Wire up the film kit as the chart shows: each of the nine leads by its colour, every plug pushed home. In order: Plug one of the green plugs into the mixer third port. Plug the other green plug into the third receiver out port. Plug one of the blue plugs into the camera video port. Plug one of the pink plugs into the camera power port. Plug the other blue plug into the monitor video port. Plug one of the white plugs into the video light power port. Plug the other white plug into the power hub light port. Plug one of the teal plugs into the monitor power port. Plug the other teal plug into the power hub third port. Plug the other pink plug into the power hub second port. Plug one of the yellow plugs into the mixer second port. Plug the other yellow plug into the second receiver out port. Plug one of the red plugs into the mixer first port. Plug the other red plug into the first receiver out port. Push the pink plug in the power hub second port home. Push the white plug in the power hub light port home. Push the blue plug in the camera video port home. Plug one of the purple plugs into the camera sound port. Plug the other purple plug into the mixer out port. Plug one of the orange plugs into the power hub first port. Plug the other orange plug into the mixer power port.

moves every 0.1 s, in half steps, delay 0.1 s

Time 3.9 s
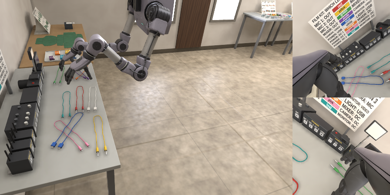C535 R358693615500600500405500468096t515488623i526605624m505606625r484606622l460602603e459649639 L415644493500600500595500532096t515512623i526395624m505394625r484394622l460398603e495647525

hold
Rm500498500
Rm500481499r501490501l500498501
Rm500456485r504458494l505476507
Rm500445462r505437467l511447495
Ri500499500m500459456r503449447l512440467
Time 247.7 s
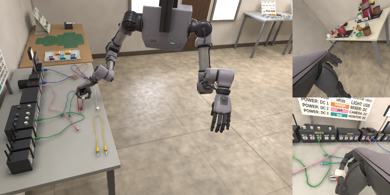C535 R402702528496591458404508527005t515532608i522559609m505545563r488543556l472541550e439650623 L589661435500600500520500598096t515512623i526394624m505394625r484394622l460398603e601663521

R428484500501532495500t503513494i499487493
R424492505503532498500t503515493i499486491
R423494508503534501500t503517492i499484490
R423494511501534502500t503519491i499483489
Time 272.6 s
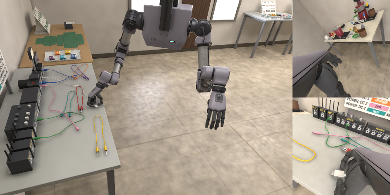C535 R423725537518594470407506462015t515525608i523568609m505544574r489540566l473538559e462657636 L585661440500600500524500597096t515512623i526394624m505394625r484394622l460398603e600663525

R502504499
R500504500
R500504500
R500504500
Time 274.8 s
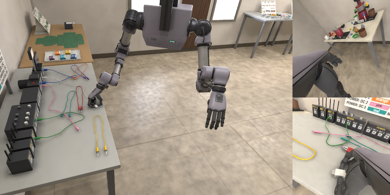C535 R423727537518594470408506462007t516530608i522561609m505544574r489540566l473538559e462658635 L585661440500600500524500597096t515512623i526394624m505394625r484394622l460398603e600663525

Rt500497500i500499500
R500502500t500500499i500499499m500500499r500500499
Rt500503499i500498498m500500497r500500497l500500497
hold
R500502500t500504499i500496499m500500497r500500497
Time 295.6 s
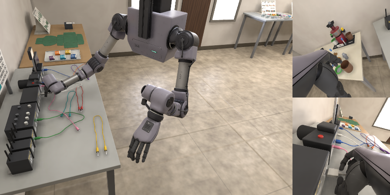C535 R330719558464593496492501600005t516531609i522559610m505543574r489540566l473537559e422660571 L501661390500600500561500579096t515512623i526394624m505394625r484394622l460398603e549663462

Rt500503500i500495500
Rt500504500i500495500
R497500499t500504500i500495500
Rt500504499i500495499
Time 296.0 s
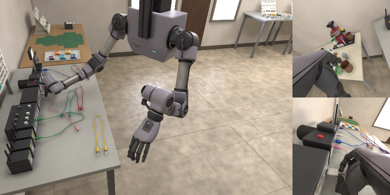C535 R330719558464593496492501600000t516535609i521553610m505543574r489540566l473537559e422660571 L501661390500600500561500579096t515512623i526394624m505394625r484394622l460398603e549663462

R496500498t500500499i500499499
R495498496t501507496i500492495m500500499r500500499l500500499
R492498495t502514493i499486491m500500497r500500497l500500498
R491496493t503519489i499482487l500500497
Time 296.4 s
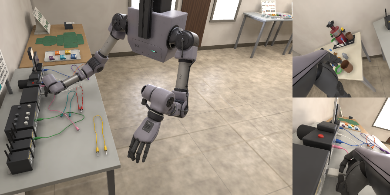C535 R330719558464593496492501600000t515536608i521551609m505544573r489540565l473537558e421660570 L501661390500600500561500579096t515512623i526394624m505394625r484394622l460398603e549663462

Rt503518490m500500497r500500497
R490494494m500500497r500500497l500500498
R489494493m500500497l500500498
Rm500500497r500500497l500500498
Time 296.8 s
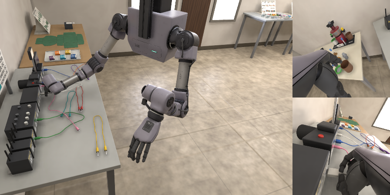C535 R330719558464593496492501600000t515538607i521551609m505544569r489540561l473537555e421660570 L501661391500600500561500579096t515512623i526394624m505394625r484394622l460398603e549663462

R486492492m500500497r500500497l500501498
R485492490
R483492491m500500497r500501498l500501498
R485494490
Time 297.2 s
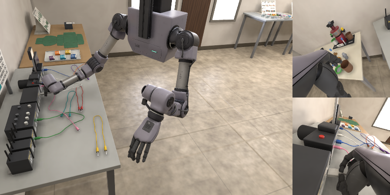C535 R329719558464593496492501600000t515538607i521551609m505544566r489540558l473538553e420659569 L501661390500600500561500579096t515512623i526394624m505394625r484394622l460398603e549663462

hold
R487494489m500501498r500501498l500501499
R485494490
R482494490
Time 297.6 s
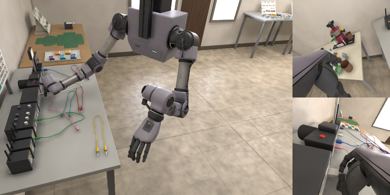C535 R329719558464593496492501600000t515538607i521551609m505544564r488542557l473539552e420659569 L501661391500600500561500579096t515512623i526394624m505394625r484394622l460398603e549663462

R482492490
R480490489
R478490490
hold
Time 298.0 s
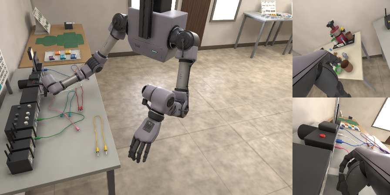C535 R329720558465593497492501600000t515537607i521551608m505545563r488542556l472539551e420659568 L502661391500600500561500579096t515512623i526394624m505394625r484394622l460398603e549663462

R475488489
hold
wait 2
R478488490
R482490492
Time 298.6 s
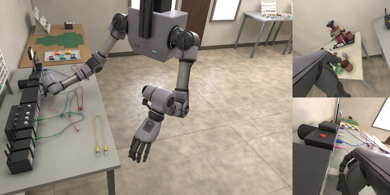C535 R329720558465593497492501600000t515538607i521551608m505545563r488542556l472539551e420659568 L502661391500600500561500579096t515512623i526394624m505394625r484394622l460398603e549663462

R486492492
R491494493
R495496496
R498498497
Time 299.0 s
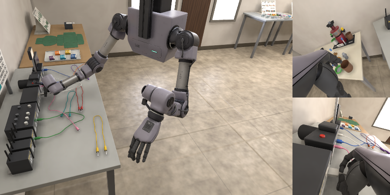C535 R329719558464593496492501600000t515538607i521551608m505545563r488542556l472539551e421660569 L501661390500600500561500579096t515512623i526394624m505394625r484394622l460398603e549663462

hold
R498498497
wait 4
R501500497
R502500499
R503500498
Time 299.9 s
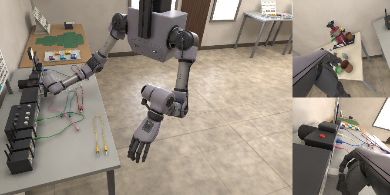C535 R329719558464593496492501600000t515538607i521551609m505545563r488542556l472539551e421660570 L501661390500600500561500579096t515512623i526394624m505394625r484394622l460398603e549663462

hold
R506500499
hold
hold
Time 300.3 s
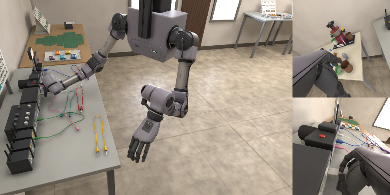C535 R329719557463593496492502600000t515538607i521551609m505545563r488542556l472539551e421660570 L500661390500600500561500579096t515512623i526394624m505394625r484394622l460398603e549663462

hold
R504502500
hold
hold
hold
R502500499
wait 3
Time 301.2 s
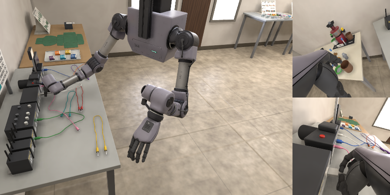C535 R329719557464593496492501600000t515538607i521551609m505545563r488542556l472539551e421660570 L501661390500600500561500579096t515512623i526394624m505394625r484394622l460398603e549663462

R500500500
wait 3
Ri499484488r500501500l500501499
Rt502511495i499491493m500500503r500500503l500500501
Rt501500499i500503498m500500506r500499507l500499504
Rt501493502i501510501m500499510r500499507l501497506
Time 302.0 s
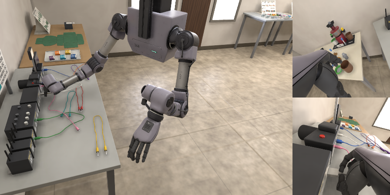C535 R329719558464593496492501600000t515538607i521551609m505545563r488542556l472540551e421660570 L501661390500600500561500579096t515512623i526394624m505394625r484394622l460398603e549663462

Rt500492502i501511501m500499508r500499506l501498506
Rt500493501i501509501r500499504l500499505
Rt500497500i500503500m500500502r500499503
hold
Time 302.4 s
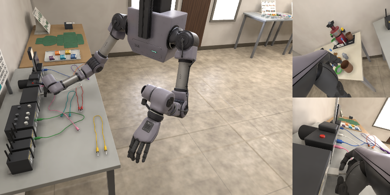C535 R329719557464593496492501600008t515530609i522563609m505543574r489540565l473537559e421660570 L501661390500600500561500579096t515512623i526394624m505394625r484394622l460398603e549663462

Rt500501500
hold
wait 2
R503490501500502500500t500501500i500499501
R506476503t500502499i500498499l500500499
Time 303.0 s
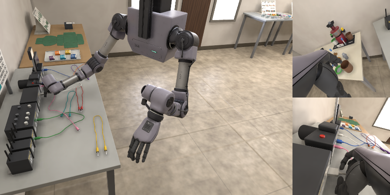C535 R330718557464593496492501600007t515531608i522563609m505543574r489540566l473537560e421660570 L501661390500600500561500579096t515512623i526394624m505394625r484394622l460398603e549663462

R510458508t500501500i500499500l500500499
R514444508499494498500t500501499i500498499
R523444500500484500500t501503499i500497499m500500498r500500498l500500499
R534444487498474501500t500499500i500500501m500500501r500501500l500500501
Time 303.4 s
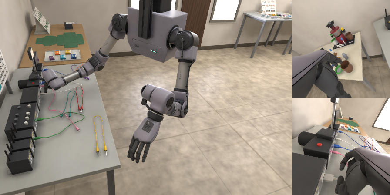C535 R333708558464593494487502599004t516533608i522560609m505544574r489540566l473537559e423660580 L500661390500600500561500579096t515512623i526394624m505394625r484394622l460398603e549663462

R542454477498470501500t500499501i500501501m500500501r500500501
R547462473499468498500m500500501r500500501
R544478472503468494500
R542490473507468489500
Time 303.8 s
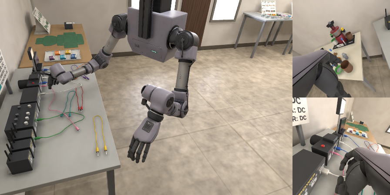C535 R343699553467593486465502594005t516532608i522561610m505544575r489540566l473537560e429662589 L501661390500600500561500579096t515512623i526394624m505394625r484394622l460398603e549663462

R543496475506468487500
R544498476505468488500
R541502478505470488500
R540504477503470489500
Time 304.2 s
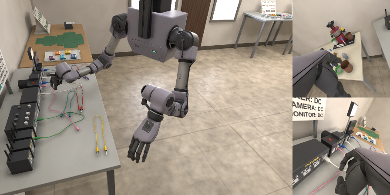C535 R352699548480597484444502583005t516532609i522561610m505544574r489540566l473537560e434663591 L501661390500600500561500579096t515512623i526394624m505394625r484394622l460398603e549663462

R538506478501468490500
R538508482499468491500
R538506482498466492500
R538506482499466494500
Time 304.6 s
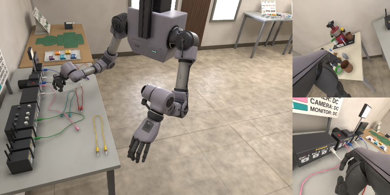C535 R361700543490598481426506567005t516532609i522561610m505544574r489540566l473537560e440664596 L501661390500600500561500579096t515512623i526394624m505394625r484394622l460398603e549663462

R534508480499468494500
R531508477497468495500
R532508479494466497500
R532510483493466500500
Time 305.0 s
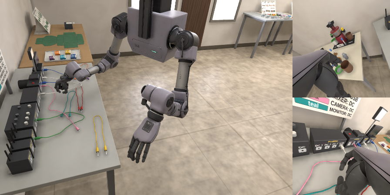C535 R369702538498597478412509546005t516532609i522561610m505544574r489540566l473537560e445664600 L501661390500600500561500579096t515512623i526394624m505394625r484394622l460398603e549663462

R528512488493468500500
R525512488491468501500
R523514491490468503500
R521518492490468506500
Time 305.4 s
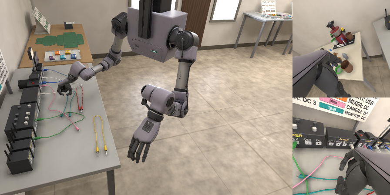C535 R375705536503596473403510523005t516532609i522561610m505544574r489540566l473537560e449661608 L501661390500600500561500579096t515512623i526394624m505394625r484394622l460398603e549663462

R516524495486470508500
R511530498484474509500
R505544501490484506500
R503556501
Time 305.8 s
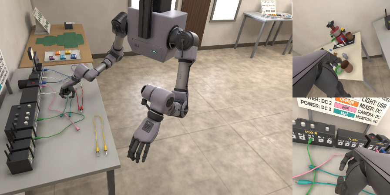C535 R377712535504594466400506504005t516532609i522561610m505544574r489540566l473537560e452659614 L501661390500600500561500579096t515512623i526394624m505394625r484394622l460398603e549663462

R501552497
R502538499500502500500
R501518502
hold
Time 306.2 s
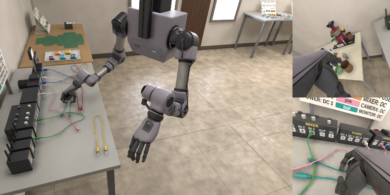C535 R378720535504594465400506504005t516532609i522561610m505544574r489540566l473537560e456662610 L501661390500600500561500579096t515512623i526394624m505394625r484394622l460398603e549663462

hold
R500500500
R501506497
R501510497
R501512497
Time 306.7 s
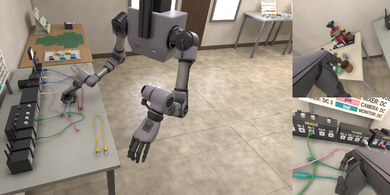C535 R378721534504594465400506504005t516532609i522561610m505544574r489540566l473537560e456662610 L501661390500600500561500579096t515512623i526394624m505394625r484394622l460398603e549663462

R500512500
R502510499
R503510498
R503508498
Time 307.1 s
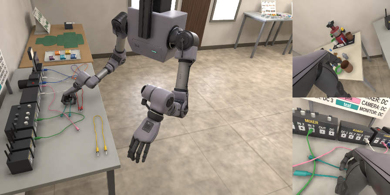C535 R378723534504594465400506504005t516532609i522561610m505544574r489540566l473537560e457663608 L501661390500600500561500579096t515512623i526394624m505394625r484394622l460398603e549663462

R502506499
R498504501
R498504501
hold
